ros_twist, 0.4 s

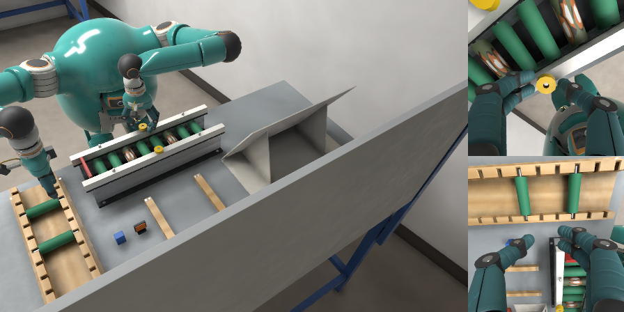R 482 -332 184, 1 0 -100, -100 0 -1, 32, tips 0 -25 145, 12 24 146, -12 24 146. L 337 -10 129, -1 1 -100, -57 -82 0, 32, tips 0 25 145, 12 -24 146, -12 -23 146. Base. Camera 1207 -290 984, -52 40 -75, 56 82 5

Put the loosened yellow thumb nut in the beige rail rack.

right_twist: {linear: {x: 0.000, y: 0.000, z: 0.000}, angular: {x: 0.00, y: 0.00, z: 0.00}}
right_gripper: {position: 0.032}
right_thumb: {thumb_x: 0.000, thumb_y: 0.000, thumb_z: 0.000}
right_index: {index_x: 0.000, index_y: 0.000, index_z: 0.000}
right_middle: {middle_x: 0.000, middle_y: 0.000, middle_z: 0.000}
left_twist: {linear: {x: 0.001, y: 0.000, z: 0.001}, angular: {x: -0.03, y: 0.01, z: -2.18}}
left_gripper: {position: 0.032}
left_thumb: {thumb_x: 0.000, thumb_y: 0.000, thumb_z: 0.000}
left_index: {index_x: 0.000, index_y: 0.000, index_z: 0.000}
left_middle: {middle_x: 0.000, middle_y: 0.000, middle_z: 0.000}
cmd_vel: {linear: {x: 0.000, y: 0.000}, angular: {z: 0.000}}
